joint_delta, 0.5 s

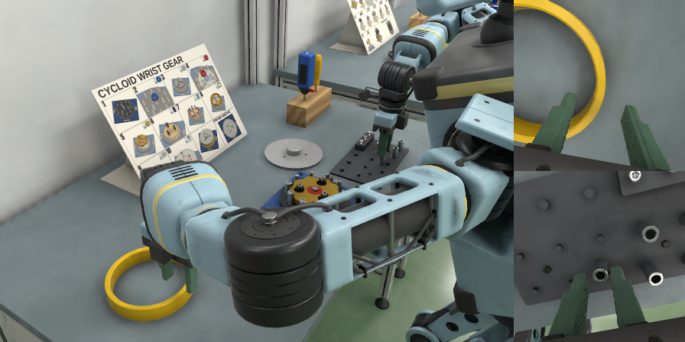R joints 123 59 -122 140 -102 72 -99, 315 -243 56, 0 0 -100, 0 -100 0, 24. L joints 120 70 -113 102 -90 75 -60, 458 431 67, 0 0 -100, -100 0 0, 47. Torso joints 453. Base. Camera 12 855 688, 46 -70 -54, -84 -54 0

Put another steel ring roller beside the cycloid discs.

R484498494495481493504500 B500500500
